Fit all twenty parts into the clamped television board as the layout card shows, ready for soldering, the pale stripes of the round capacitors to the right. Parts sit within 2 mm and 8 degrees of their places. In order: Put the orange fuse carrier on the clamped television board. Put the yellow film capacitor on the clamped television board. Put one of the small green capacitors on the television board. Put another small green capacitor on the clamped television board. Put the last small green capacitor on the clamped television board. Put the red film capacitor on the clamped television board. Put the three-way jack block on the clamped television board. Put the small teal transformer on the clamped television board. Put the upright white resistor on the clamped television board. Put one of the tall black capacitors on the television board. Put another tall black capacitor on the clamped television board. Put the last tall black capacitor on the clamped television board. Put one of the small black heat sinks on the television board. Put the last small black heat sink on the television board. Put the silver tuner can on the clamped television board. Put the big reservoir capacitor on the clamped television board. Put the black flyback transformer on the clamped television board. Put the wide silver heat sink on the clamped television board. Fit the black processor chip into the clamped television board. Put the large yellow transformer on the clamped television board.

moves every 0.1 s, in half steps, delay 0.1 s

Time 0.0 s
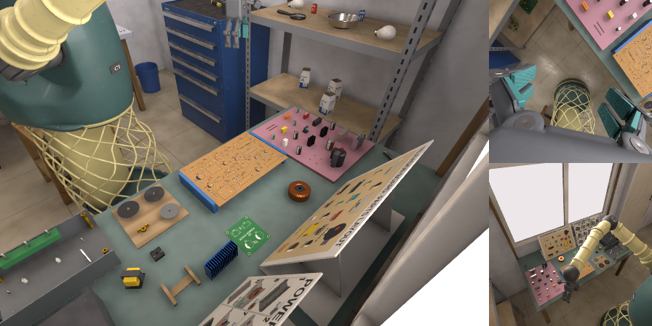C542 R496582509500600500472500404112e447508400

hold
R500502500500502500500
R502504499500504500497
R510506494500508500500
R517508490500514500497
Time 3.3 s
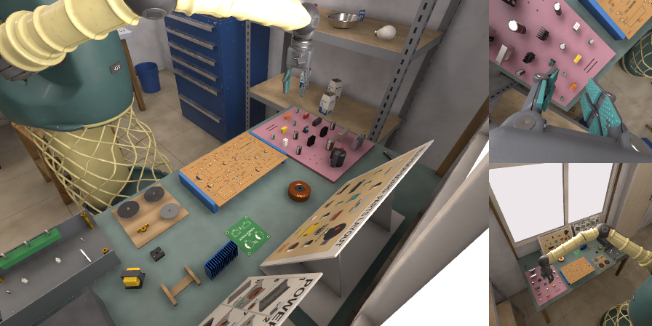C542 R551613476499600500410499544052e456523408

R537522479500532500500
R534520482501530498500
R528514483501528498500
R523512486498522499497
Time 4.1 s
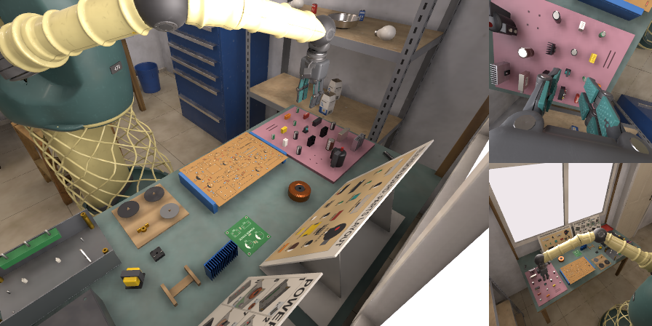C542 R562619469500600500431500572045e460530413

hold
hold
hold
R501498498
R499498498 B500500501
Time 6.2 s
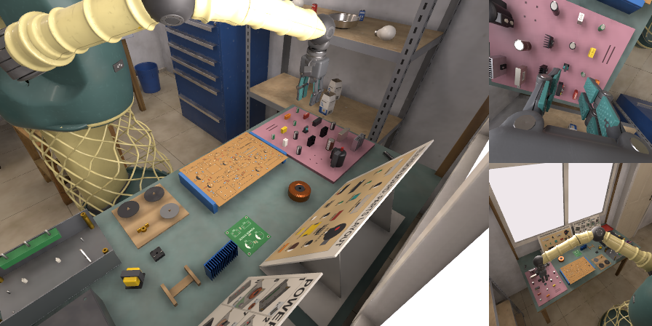C542 R562619474500600500430500571045e464528413

R494500455500506500500 B500500516
R494498455500506500500 B500500517
R493498450500506500500 B500500517
R493498452500506500500 B500500518
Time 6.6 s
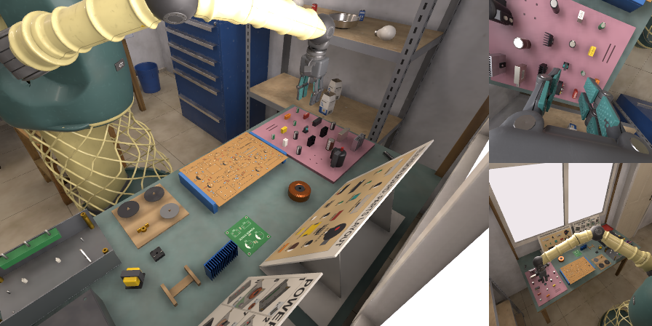C542 R563619475500600500429500571045e466526412

R492500448499508502500 B500500519
R492500446499508502500 B500500519
R493500442500508500500 B500500520
R492500440500506500500 B500500521
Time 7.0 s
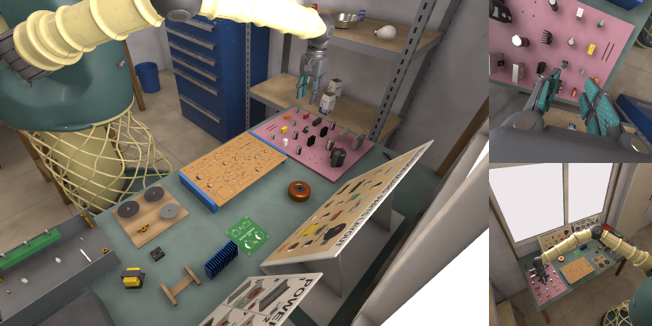C542 R563619476499600500429500571045e468525411

R492500440500506500500 B500500521
R492498438500508500500 B500500521
R491498435500510500500e480486459 B500500522
R492498433500510500500 B500500523
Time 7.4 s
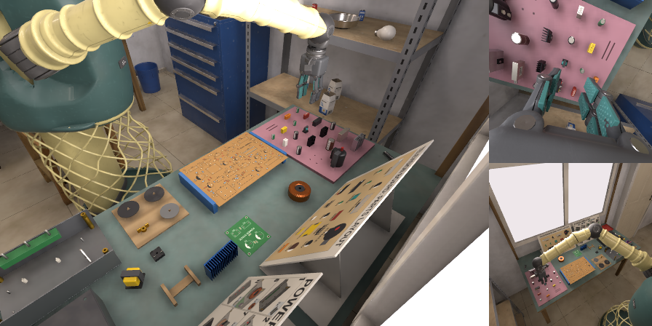C542 R563619477500600500428500570045e471524409

R492500433498508501500 B500500523
R492498431498508501500 B500500523
R491500429500508500500 B500500523
R489500428500510500500 B500500524
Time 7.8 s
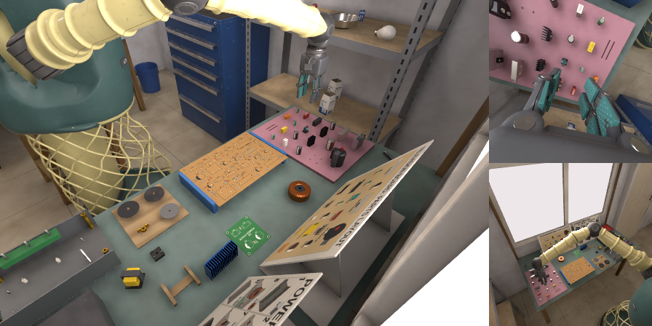C542 R563619478500600500428500570045e473521409

R489500426500510500500 B500500525
R491498429500510500500 B500500525
R491498427500510500500 B500500525
R490500425499510502500 B500500525
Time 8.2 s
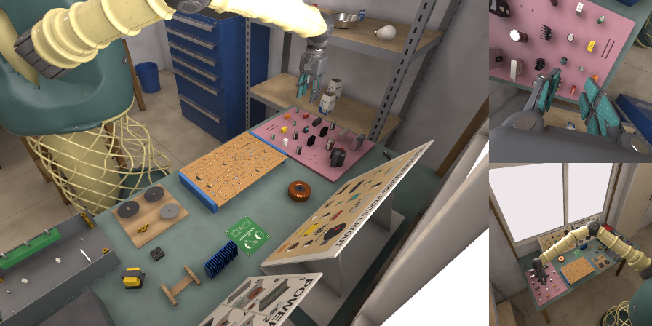C542 R563619479500600500428500570045e475520407

R490500423499510502500 B500500525
R490498423500510500500 B500500525
R490498423500510500500 B500500525
R490498423500510500500e475492449 B500500526
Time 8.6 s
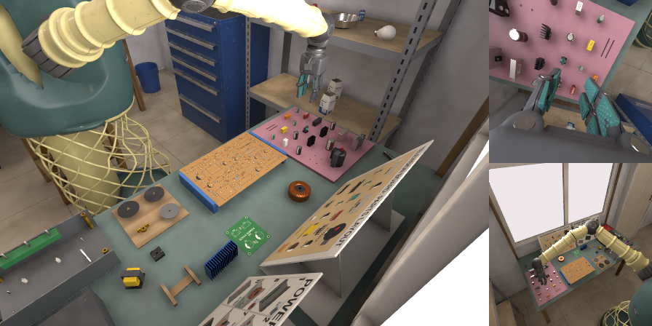C542 R563619479500600500428500570045e477519405

R490500423498508499500 B500500526
R490500423498510499500 B500500525
R489500422499510502500 B500500525
R489498420499510502500 B500500525
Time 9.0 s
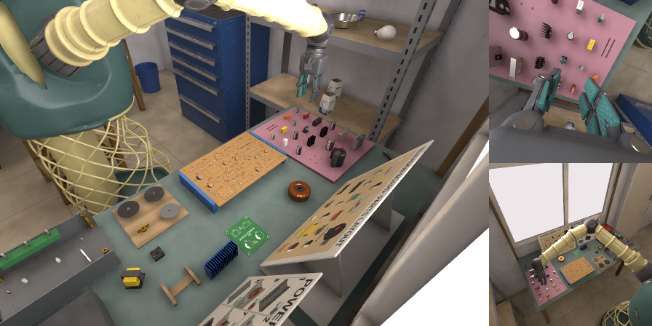C542 R563619479500600500428500569045e479518404

R490500423500510500500 B500500525
R490498425500510500500 B500500526
R490496423498510499500 B500500526
R490498425498510501500 B500500525
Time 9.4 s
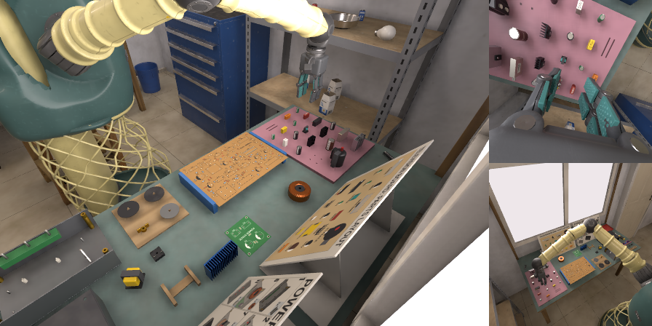C542 R563619480500600501428500569045e481519402

R490500423499510502500 B500500524
R490500423500510500500 B500500524
R489500422500510500500 B500500524
R489498426500510500500 B500500523
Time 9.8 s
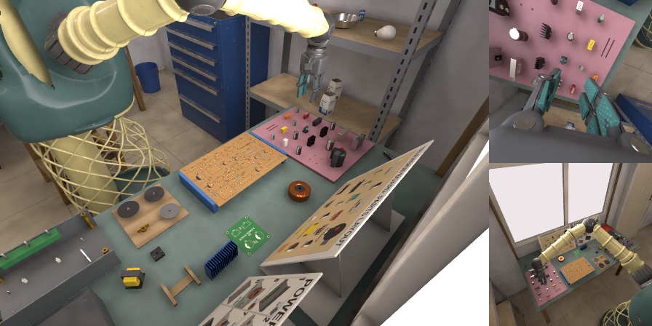C542 R563619479500600500428500569045e482520400

R491498427498510499500 B500500523
R491500429498508499500 B500500523
R490498431499508502500 B500500522
R490498431499510502500 B500500521
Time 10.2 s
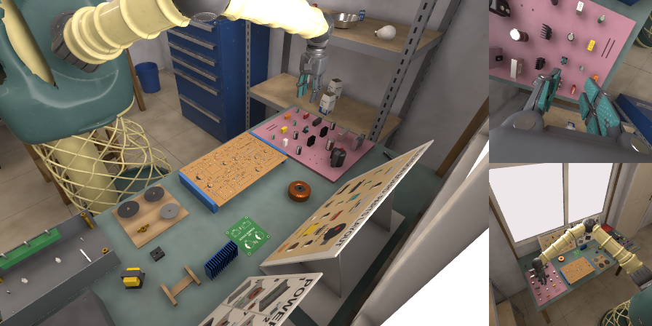C542 R563619479500600500428500569045e483522398

R490500431498510499500 B500500521
R492500433498508499500 B500500521
R492498438500508500500 B500500521
R491498437500508500500 B500500520
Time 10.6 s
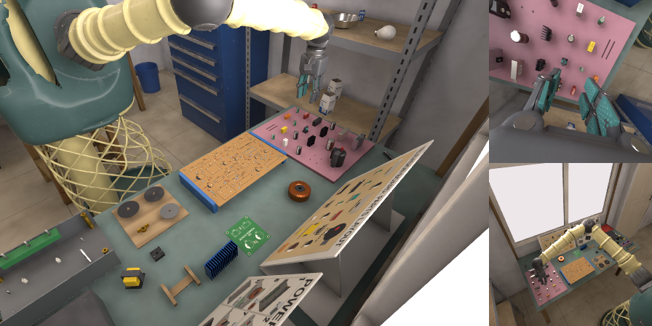C542 R563619478500600500428500570045e484526395

R491498437500508500500 B500500519
R491500437498508501500 B500500518
R491498442498508501500 B500500517
R493498444498508499500 B500500517
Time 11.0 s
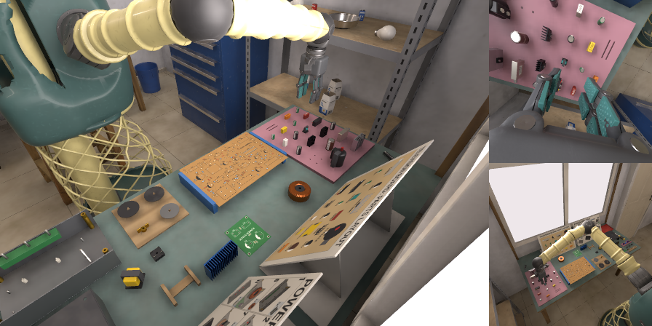C542 R563619477500600500429500570045e484531392

R492498448500506500500 B500500516
R491500450500506500500 B500500515
R493500450500506500500 B500500515
R494500453498506501500 B500500514
